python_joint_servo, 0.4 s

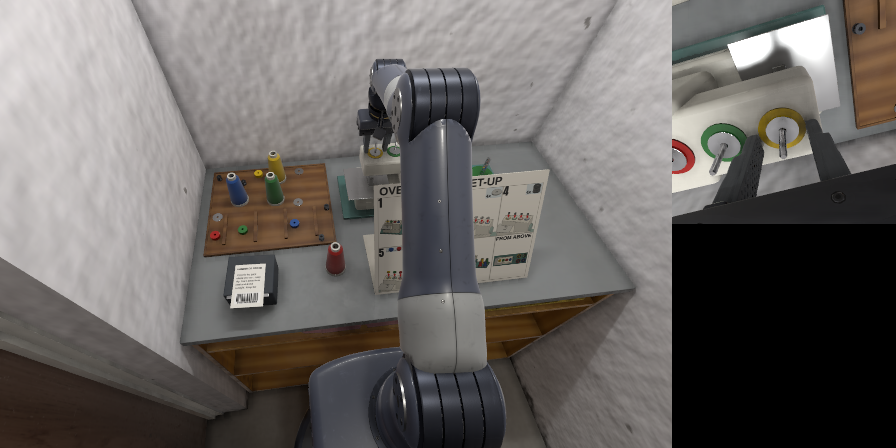R joints 5 61 47 1 64 -6, 701 -54 205, 13 0 -99, -1 100 0, 42. Torso joints 591. Base. Head -7 54. Camera 15 144 818, 58 -7 -81, -13 -99 0
arm.servo_j([0.089, 1.060, 0.828, 0.015, 1.123, -0.106])
arm.gripper.move(0.042)
torso.move(0.591)
base.move(0.000, 0.000, 0.000)
head.move(-0.127, 0.942)

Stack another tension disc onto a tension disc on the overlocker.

arm.servo_j([0.036, 1.007, 0.781, 0.001, 1.238, 0.124])
head.move(-0.126, 0.941)
